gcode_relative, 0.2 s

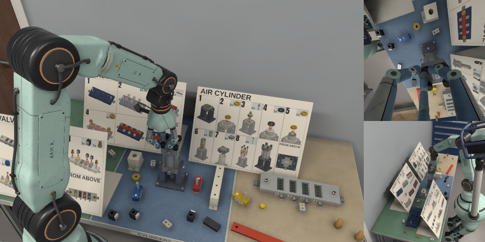R 342 -173 219, -1 1 -100, 71 -70 -1, 18, tips 0 -17 146, 15 9 147, -15 7 147. Base. Camera -355 -417 979, 72 18 -67, 25 -97 0

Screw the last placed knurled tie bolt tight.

G91 G1 X-0.4 Y0.3 Z0.2 A-0.1 B-0.1 C23.3 S17.4
